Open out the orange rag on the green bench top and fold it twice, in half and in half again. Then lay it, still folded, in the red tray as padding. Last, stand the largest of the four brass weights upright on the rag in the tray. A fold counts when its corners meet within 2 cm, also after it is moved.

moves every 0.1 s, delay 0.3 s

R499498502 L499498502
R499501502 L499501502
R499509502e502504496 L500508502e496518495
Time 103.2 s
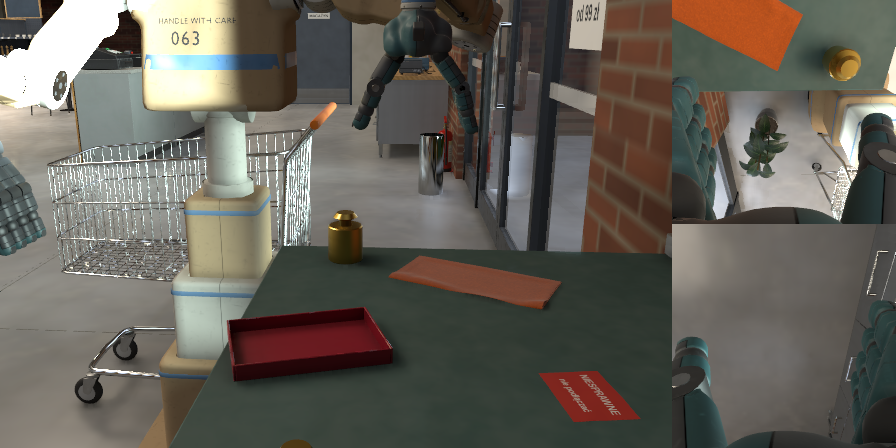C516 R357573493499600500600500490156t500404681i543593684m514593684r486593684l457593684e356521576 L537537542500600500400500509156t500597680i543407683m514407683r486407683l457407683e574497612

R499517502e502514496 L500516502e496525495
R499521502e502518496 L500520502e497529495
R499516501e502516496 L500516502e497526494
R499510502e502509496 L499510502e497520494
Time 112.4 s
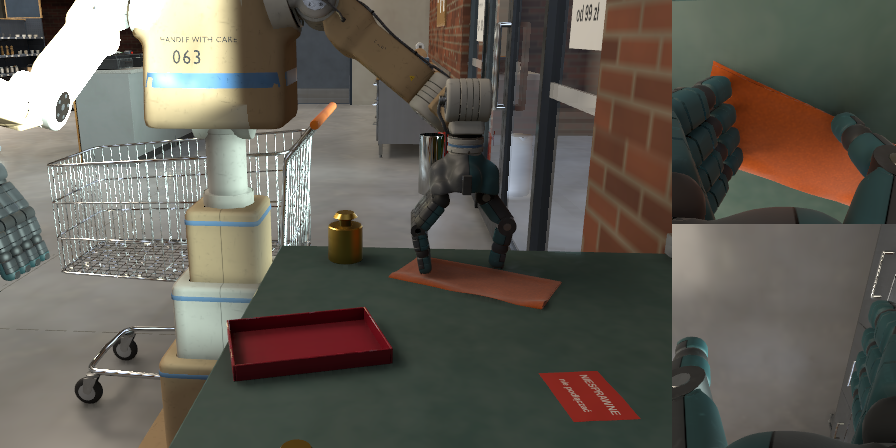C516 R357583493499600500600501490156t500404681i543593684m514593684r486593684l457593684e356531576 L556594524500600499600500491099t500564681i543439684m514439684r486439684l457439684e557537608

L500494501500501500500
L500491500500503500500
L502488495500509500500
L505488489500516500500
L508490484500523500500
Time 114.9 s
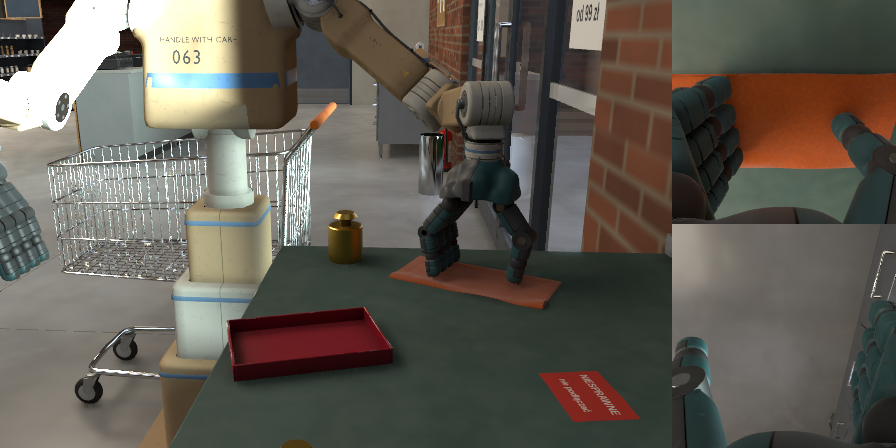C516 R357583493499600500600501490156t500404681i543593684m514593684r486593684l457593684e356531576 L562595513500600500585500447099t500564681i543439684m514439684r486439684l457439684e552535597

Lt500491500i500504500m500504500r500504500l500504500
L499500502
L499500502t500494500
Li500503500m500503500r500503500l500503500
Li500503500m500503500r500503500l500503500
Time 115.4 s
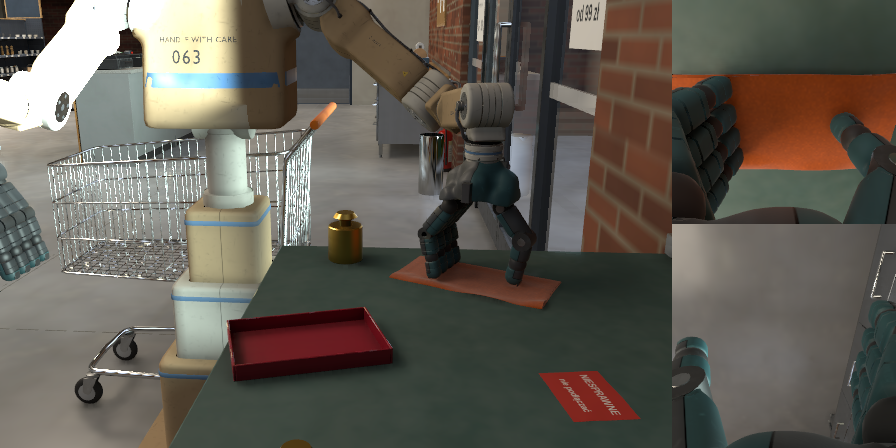C516 R357583493499600500600501490156t500404681i543593684m514593684r486593684l457593684e356531576 L562596513501600500585500447096t500562681i543440684m514440684r486440684l457440684e551535597

Lt500499500
L499500502500504500500
L499500502500510500500
L499500502500518501500t500500499
L499500503499526501500i500501500m500501500r500501500l500501500
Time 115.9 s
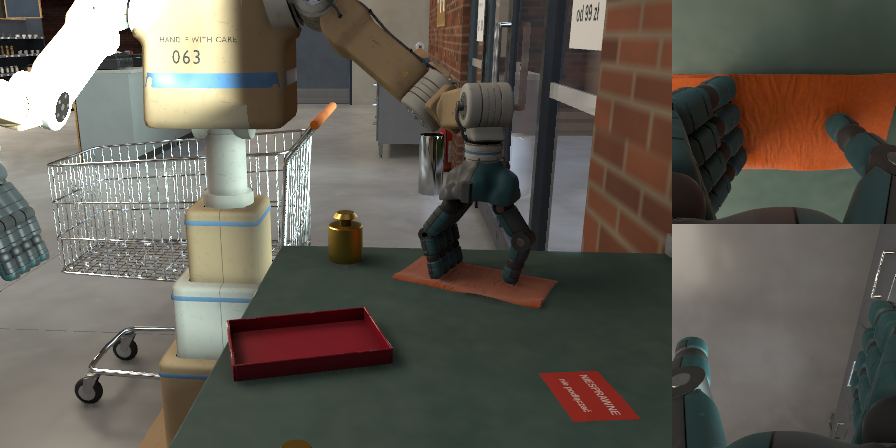C516 R357583493499600500600501490156t500404681i543593684m514593684r486593684l457593684e356531576 L562595513501600500584499446088t500558681i543444684m514444684r486444684l457444684e551535597

L499500503499531500500
L499500503500533500500
L499500502500534500500i500502500m500502500r500502500l500502500
L499500502499535500500
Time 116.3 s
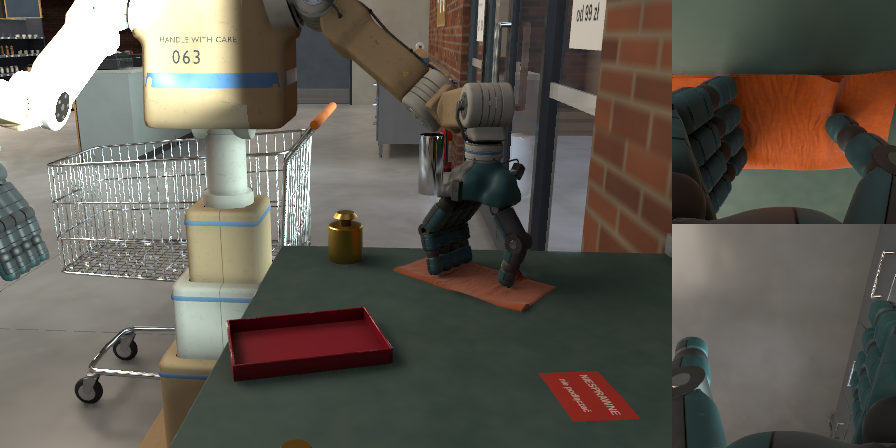C516 R357583493499600500600501490156t500404681i543593684m514593684r486593684l457593684e356531576 L562596514500600500564500423088t500558680i543444684m514444684r486444684l457444684e552535597

L498500502499535500500
L499500503500534500500
L499500502499534500500
L499500502499534500500
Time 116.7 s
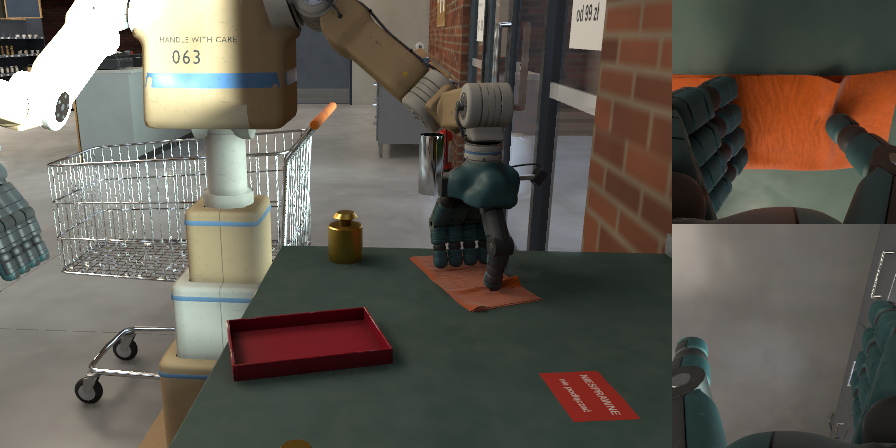C516 R357583493499600500600501490156t500404681i543593684m514593684r486593684l457593684e356531576 L562596514500600500512500401087t500558680i543445684m514445684r486445684l457445684e552535597

L498500503500534500500
L498500503500534501500
L498500503499534501500
L499500503499534500500
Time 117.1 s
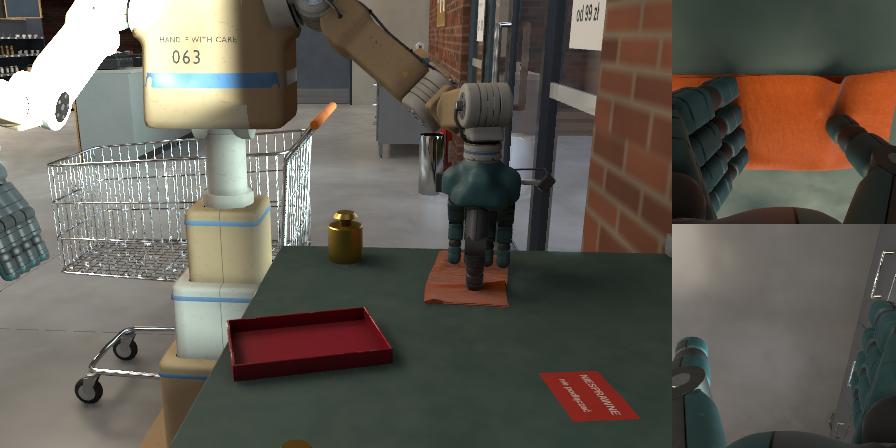C516 R357583493499600500600501490156t500404681i543593684m514593684r486593684l457593684e356531576 L562596514501600500468501405086t500558680i543446684m514446684r486446684l457446684e552535597

L498501505500534500500
L497500508500534501500
L496500514500534501500t500499501
L495500518500534500500
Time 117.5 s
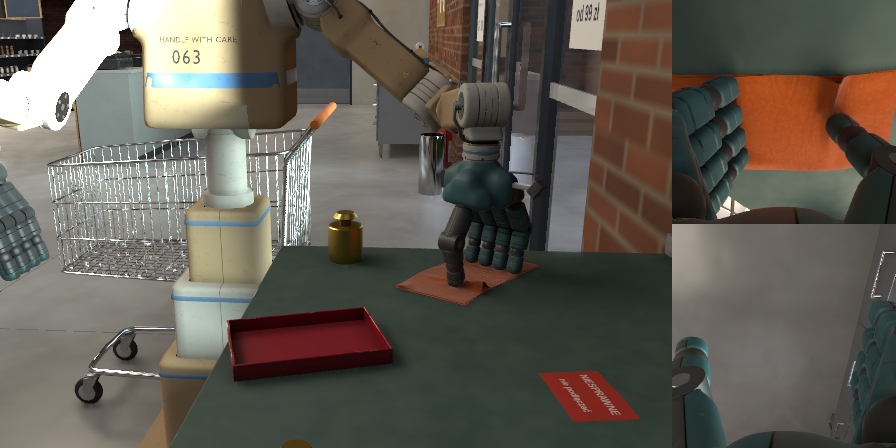C516 R357583493499600500600501490156t500404681i543593684m514593684r486593684l457593684e356531576 L561596515501600500422501437087t500558680i543446684m514446684r486446684l457446684e552535598

L494500520500533501500
L495501520500531501500t500499500
L496501516500524500500
L497501511501516500500
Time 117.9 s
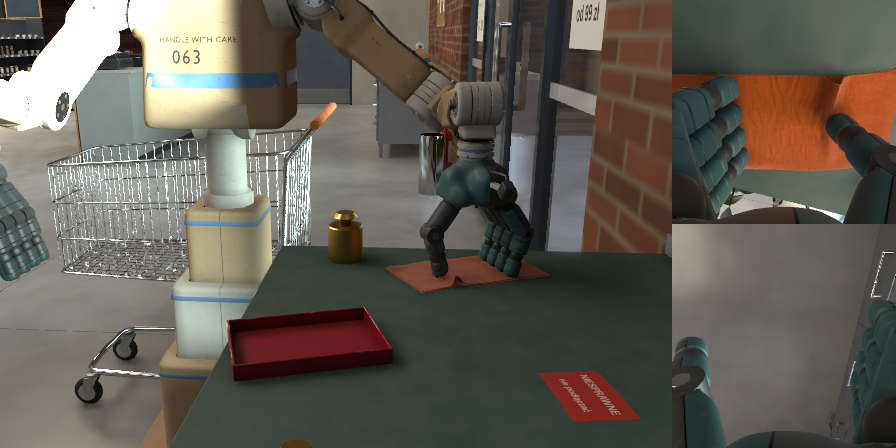C516 R357583493499600500600501490156t500404681i543593684m514593684r486593684l457593684e356531576 L560596521501600499401501483086t500558680i543446684m514446684r486446684l457446684e555536605

L498501506501508500500
Li500501500m500501500r500501500l500501500
hold
hold
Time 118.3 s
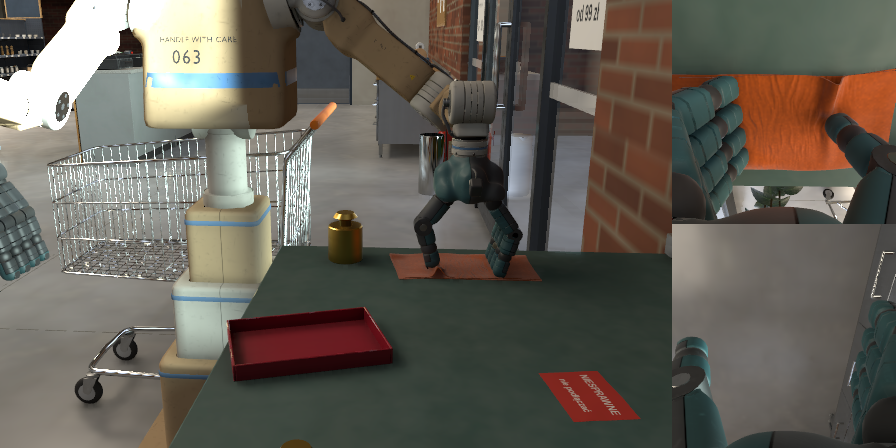C516 R357582493499600500600501490156t500404681i543593684m514593684r486593684l457593684e356531576 L559596525501600499400501508086t500557680i543446684m514446684r486446684l457446684e557536609

hold
hold
hold
hold
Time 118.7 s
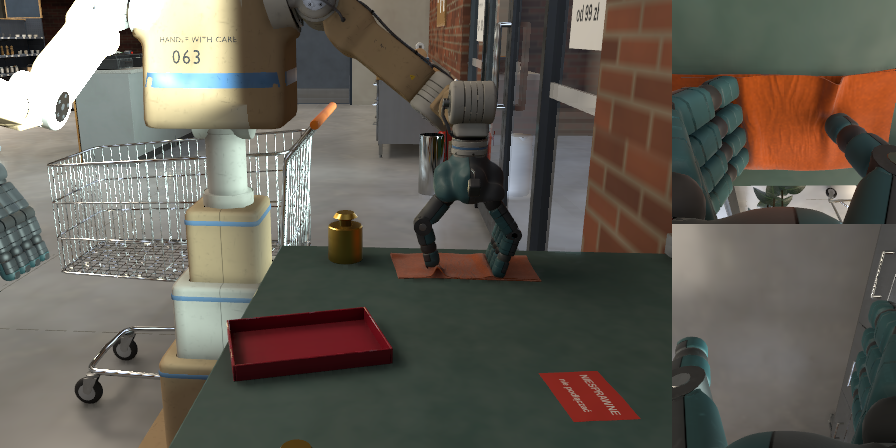C516 R357583493499600500600501490156t500404681i543593684m514593684r486593684l457593684e356531576 L559596525501600500400501509085t500557680i543446684m514446684r486446684l457446684e557536609

hold
L499500503
L499499503t500503500i500498500m500498500r500498500l500498500
Lt500507500i500493500m500493500r500493500l500493500
Lt500509500i500491500m500491500r500491500l500491500
Lt500509500i500491500m500492500r500492500l500491500
Lt500507500i500493500l500495500
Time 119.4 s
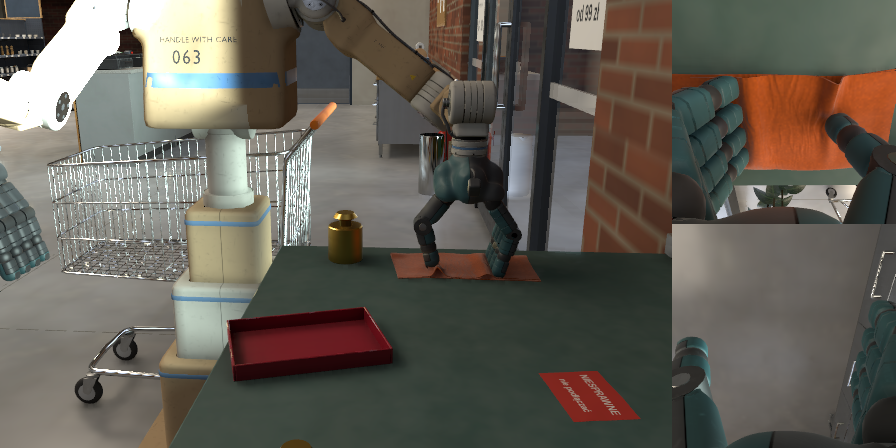C516 R357583493499600500600501490156t500404681i543593684m514593684r486593684l457593684e356531576 L559596525501600500400501509088t500559680i543445684m514445684r486445684l457445684e557536609

L500496502t500506500l500498500
L500493502i500496500
L499489501t500502500i500498500
L499486501t500499500i500499500
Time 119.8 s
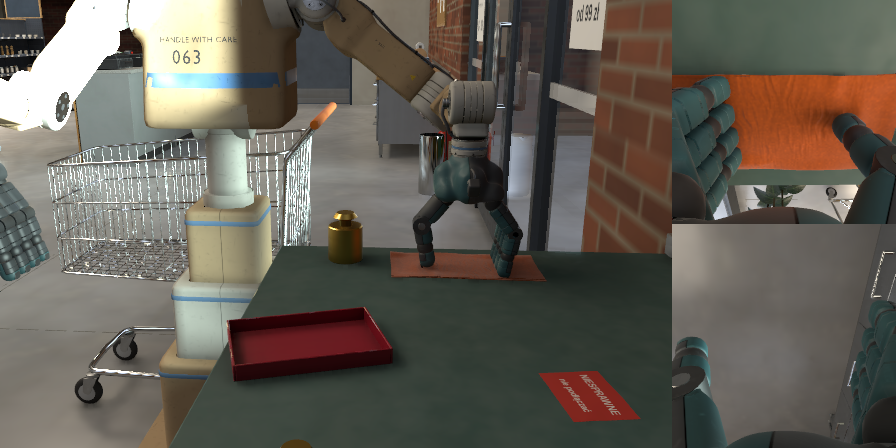C516 R357583493499600500600501490156t500404681i543593684m514593684r486593684l457593684e356531576 L559596525501600500400501509103t500566680i543437684m514437684r486437684l457437684e557536609

L499487501i500500499
L499491502i500501500
L499494502i500501500
Li500500499
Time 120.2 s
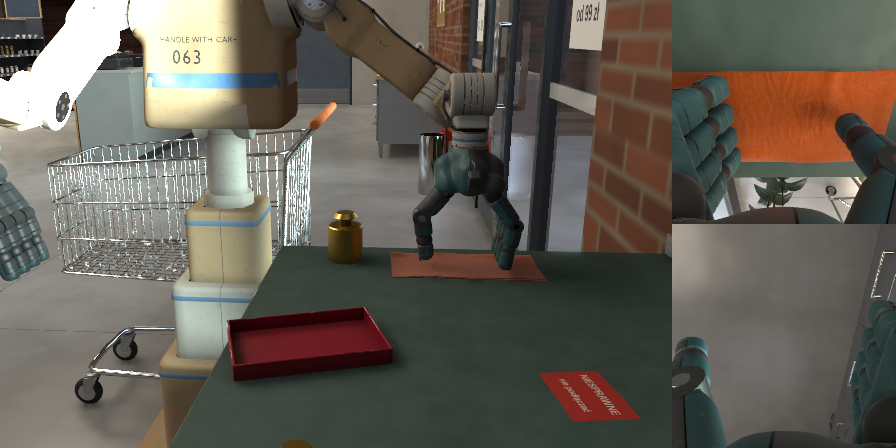C516 R357583493499600500600501490156t500404681i543593684m514593684r486593684l457593684e356531576 L559592525501600500400501509106t500568680i543436684m514437684r486437684l457437684e559535609

Li500500499
Li500500499
Lt500497500i500503500m500503500r500503500l500503500
L500498501500498500500t500491500i500508500m500508500r500508500l500508500
L502498500500495500500t500488500i500512500m500512500r500512500l500512500
L504498500500490500500t500488500i500512500m500512500r500512500l500512500
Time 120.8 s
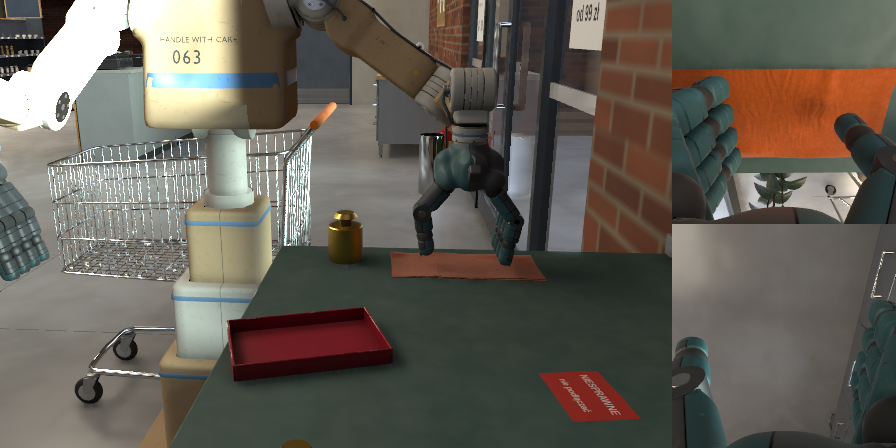C516 R357583493499600500600501490156t500404681i543593684m514593684r486593684l457593684e356531576 L559590525501600500400501509105t500567680i543437683m514437683r486437683l457437683e559534609

L506497499500486500500t500488500i500512500m500512500r500512500l500512500
L507497499500485500500t500488500i500512500m500512500r500512500l500512500
L508497498500484500500t500488500i500512500m500512500r500512500l500512500
L508498498500483500500t500488500i500512500m500512500r500512500l500512500
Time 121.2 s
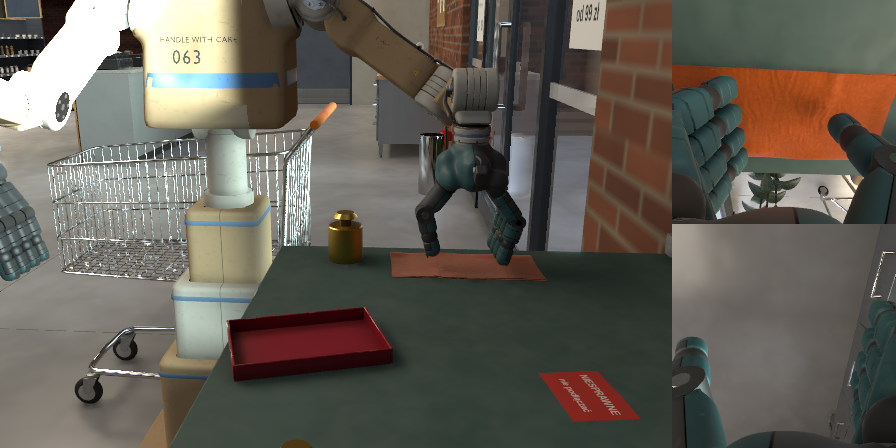C516 R357583493499600500600501490156t500404681i543593684m514593684r486593684l457593684e356531576 L560590525500600500400500501086t500559680i543447683m514447683r486447683l457447683e559533608

L507497499500483499500t500488500i500512500m500512500r500512500l500512500
L507498499500484499500t500488500i500512500m500512500r500512500l500512500
L508497499500484499500t500488500i500512500m500512500r500512500l500512500
L508497499500484500500t500488500i500505500m500505500r500505500l500505500
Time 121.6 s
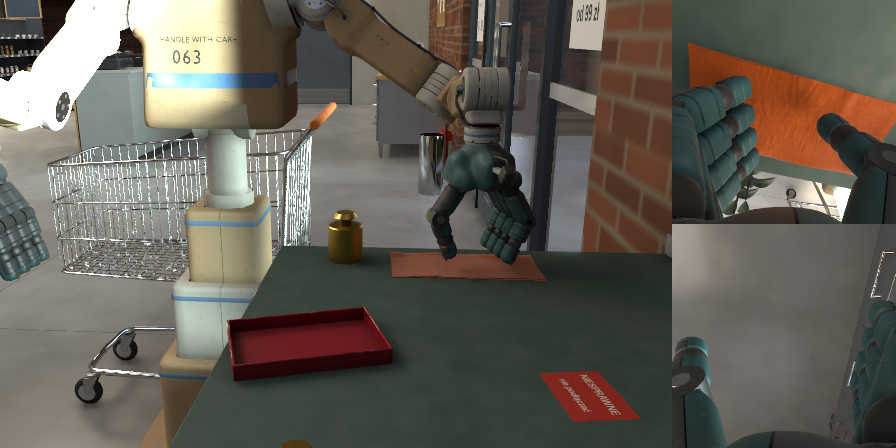C516 R357583493499600500600501490156t500404681i543593684m514593684r486593684l457593684e356531576 L563590523500600501403500477061t500547680i543460684m514460684r486460684l457460684e560532607

L507497499499484500500t500489500i500505500m500505500r500505500l500505500
L507498499500483499500t500494498i500503499m500503499r500503499l500503499
L508498499500483499500t500498500i500502500m500502500r500502500l500502500
L507497498500484500500t500498500
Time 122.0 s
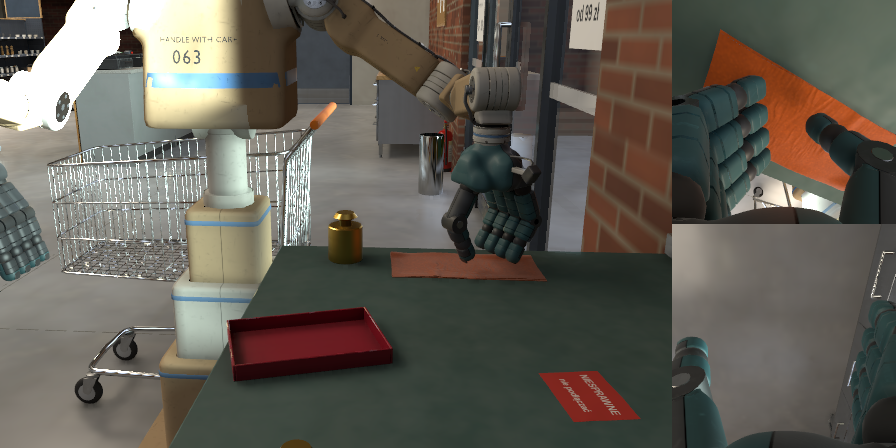C516 R357583493499600500600501490156t500404681i543593684m514593684r486593684l457593684e356531576 L567590522500600501412501453036t500535680i543473684m514473684r486473684l457473684e560531605

L508497499500484500500t500489497i500504499m500504499r500504499l500504499
L508497499500484499500t500499500i500501500m500501500r500501500l500501500
L508497499500484499500t500496499i500502500m500502500r500502500l500502500
L507497499500483499500t500491497i500505499m500505499r500505499l500505499
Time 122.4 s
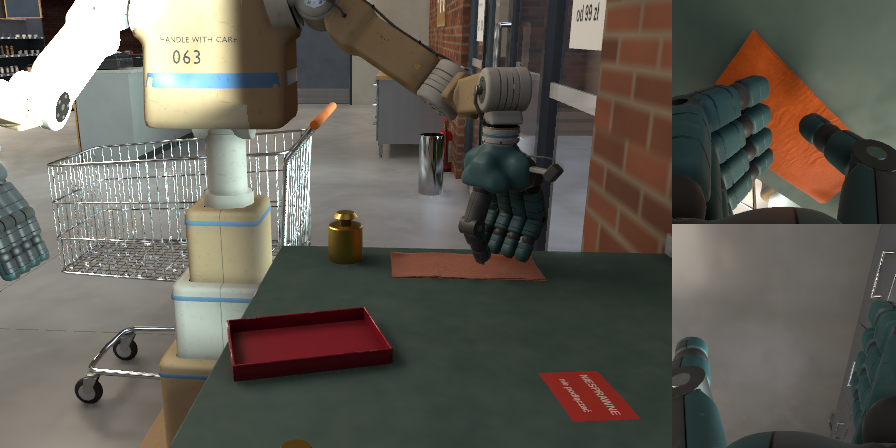C516 R357583493499600500600501490156t500404681i543593684m514593684r486593684l457593684e356531576 L571590521500600501428501430028t500529680i543475683m514475683r486475683l457475683e560529603

L507497499500483499500t500501501i500499500m500499500r500499500l500499500
L507498499500484499500
L508497499500484499500i500497501m500497501r500497501l500497501
L508497499500484499500
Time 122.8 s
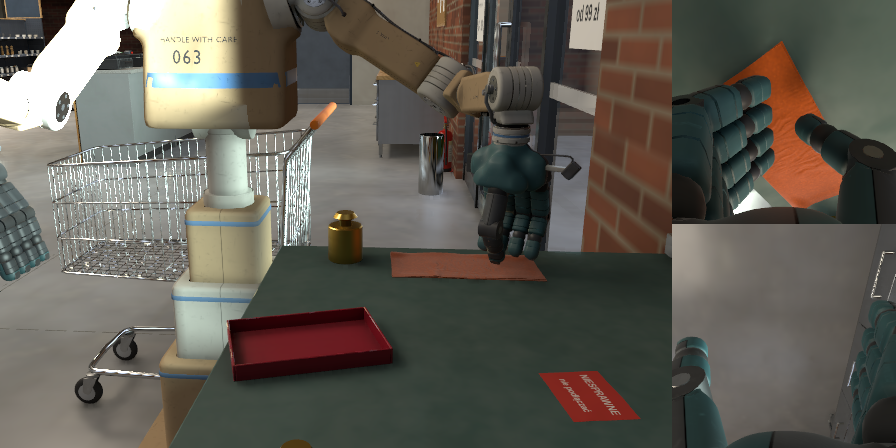C516 R357583493499600500600501490156t500404681i543593684m514593684r486593684l457593684e356531576 L574590520500600502446502416021t500525679i543478683m514478683r486478683l457478683e559528602

L508497499499484499500
L506498499499484499500
L506498499500486500500
L503499500500491500500
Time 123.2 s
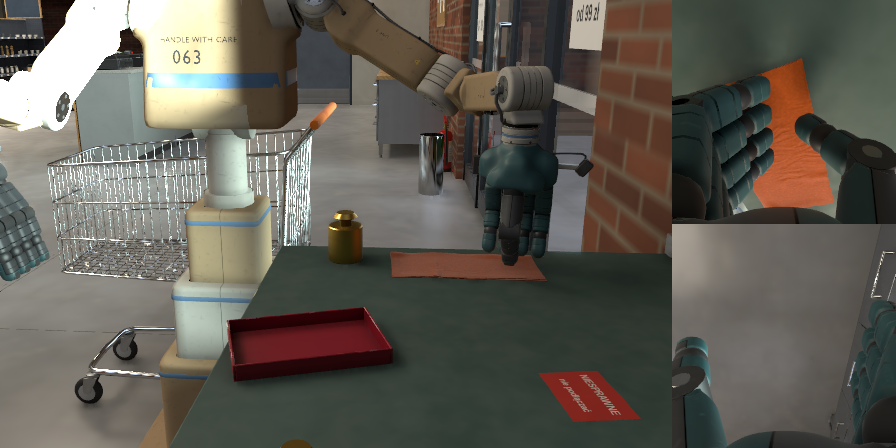C516 R357583493499600500600501490156t500404681i543593684m514593684r486593684l457593684e356531576 L578589519500600502468502405023t500525680i543476683m514476683r486476683l457476683e559527600

L501501501
L500504502500498499500
L500506501500497499500
L500505501
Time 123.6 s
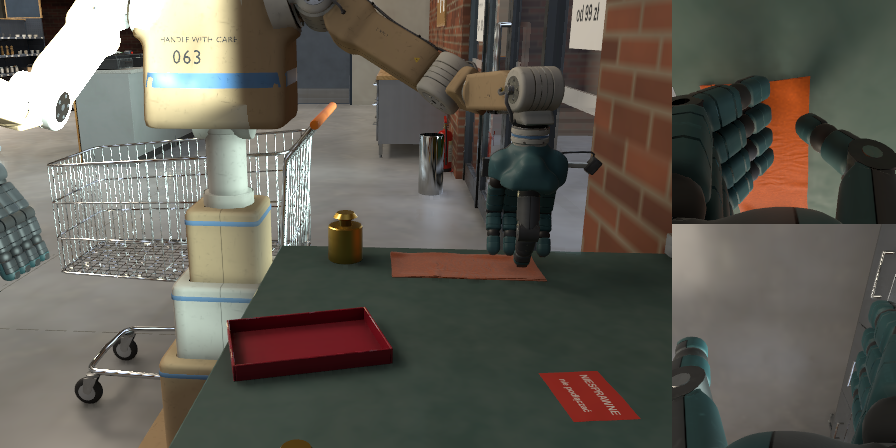C516 R357583493499600500600501490156t500404681i543593684m514593684r486593684l457593684e356531576 L581590518500600502488502401024t500526680i543476684m514476684r486476684l457476684e559526598

L500502501500499500500
L499500502
hold
hold
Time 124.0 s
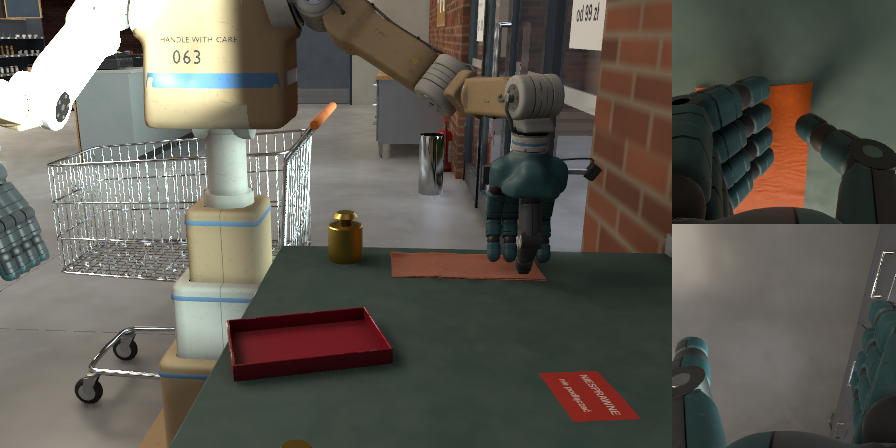C516 R357583493499600500600501490156t500404681i543593684m514593684r486593684l457593684e356531576 L581593518501600502491503400024t500526680i543476684m514476684r486476684l457476684e558527597

hold
L499498500
L499499499
L498501500
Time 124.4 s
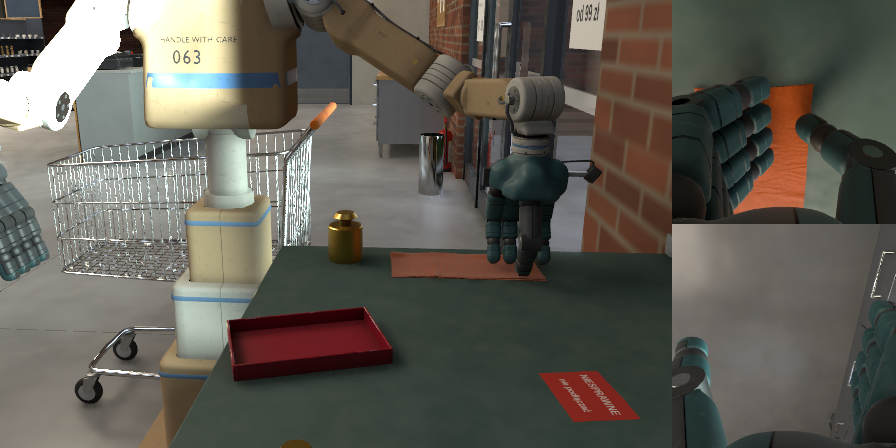C516 R357583493499600500600501490156t500404681i543593684m514593684r486593684l457593684e356531576 L581593518500600503491503400024t500526680i543476684m514476684r486476684l457476684e557527597

L499503502
L499502502
hold
L499498502
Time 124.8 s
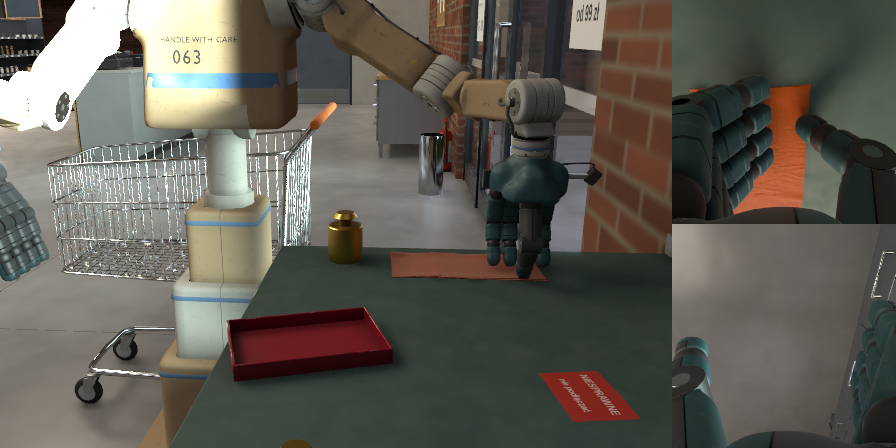C516 R357583493499600500600501490156t500404681i543593684m514593684r486593684l457593684e356531576 L581595517500600503491503400024t500526680i543476684m514476684r486476684l457476684e556527596

Lt500501501
hold
hold
L499499502t500502501
hold
Lt500502500
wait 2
Li500490500m500490500r500490500l500490500
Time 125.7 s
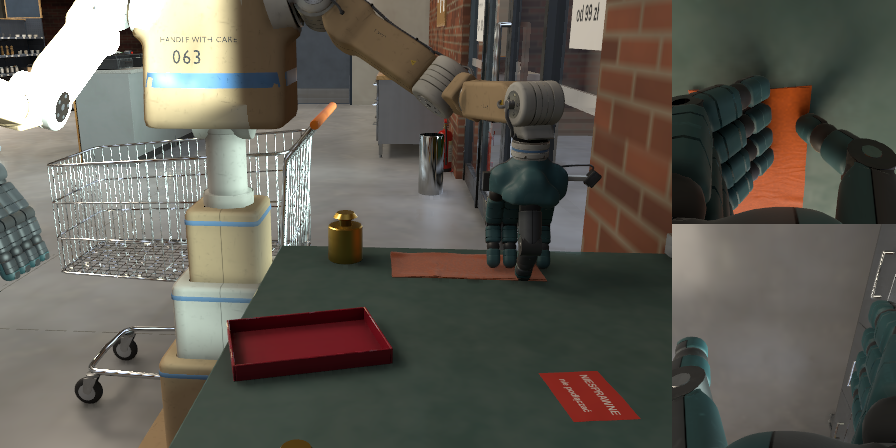C516 R357583493499600500600501490156t500404681i543593684m514593684r486593684l457593684e356531576 L581595517500600502491502400024t500526680i543476684m514476684r486476684l457476684e556528596

hold
Li500490500m500490500r500490500l500490500
Li500490500m500490500r500490500l500490500
hold
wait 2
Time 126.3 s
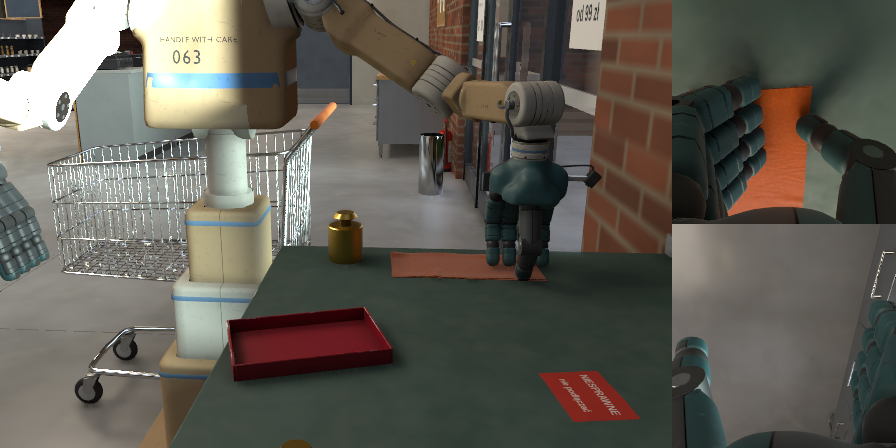C516 R357583493499600500600501490156t500404681i543593684m514593684r486593684l457593684e356531576 L581595517500600502491502400036t500527680i543465684m514465684r486465684l457465684e556528596

hold
hold
L499499502498500500500
hold
L499499503
